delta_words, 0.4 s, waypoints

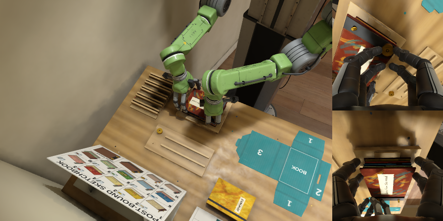R 9 965 548, 21 97 -12, 48 0 87, 107, tips 18 -62 147, 18 61 146, -18 62 146, -18 -62 147. L 96 944 445, 0 100 0, 4 0 -100, 20, tips 19 17 147, 18 -18 147, -18 -11 144, -18 11 144. Base. Camera 1014, -8 89 45, 100 9 0

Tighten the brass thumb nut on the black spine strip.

R away 1 tipaway 0 open 1t500500500i500500499m500488502r500512501 L right 3 away 10 cw 30 close 9t500496499i500506499m500498501r500502501 B500500500
